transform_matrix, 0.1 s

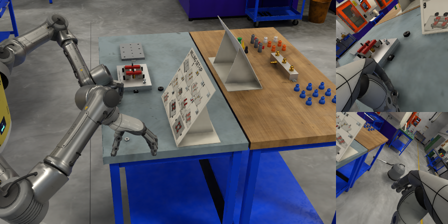R 580 -301 261, 0 0 -100, 100 0 0, 104, tips 9 -10 133, 25 112 135, 7 113 135, -11 113 131. L 556 413 9, 1 1 -100, -50 -87 -1, 4, tips 17 -35 122, 19 -64 123, 7 -47 75, -11 -45 66. Base. Camera 530 -1290 1035, 13 83 -54, 99 -16 0
right matrix: -0.001 1.000 -0.002 0.580 1.000 0.001 0.001 -0.301 0.001 -0.002 -1.000 0.261; gripper: 0.104; thumb: 0.009 -0.010 0.133; index: 0.025 0.112 0.135; middle: 0.007 0.113 0.135; ring: -0.011 0.113 0.131
left matrix: 0.865 -0.501 0.006 0.556 -0.501 -0.865 0.008 0.413 0.001 -0.010 -1.000 0.009; gripper: 0.004; thumb: 0.017 -0.035 0.122; index: 0.019 -0.064 0.123; middle: 0.007 -0.047 0.075; ring: -0.011 -0.045 0.066
base: 0.000 0.000 0.000

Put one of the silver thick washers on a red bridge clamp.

right matrix: -0.001 1.000 -0.002 0.580 1.000 0.001 0.001 -0.300 0.001 -0.002 -1.000 0.261
left matrix: 0.865 -0.501 0.005 0.556 -0.501 -0.865 0.007 0.414 0.001 -0.009 -1.000 0.014; gripper: 0.000; thumb: 0.017 -0.041 0.120; index: 0.020 -0.059 0.121
